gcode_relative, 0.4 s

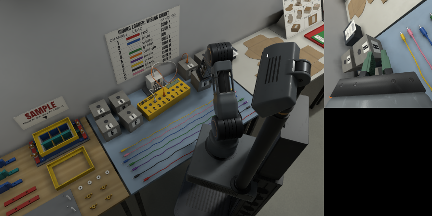R 178 -494 135, -37 -72 -58, -58 67 -46, 19. Base. Camera 79 667 1242, 24 -57 -78, -94 -34 -4

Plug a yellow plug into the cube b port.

G91 G1 X-43.1 Y-8.8 Z-14.5 A5.5 B13.1 C5.1 S18.6
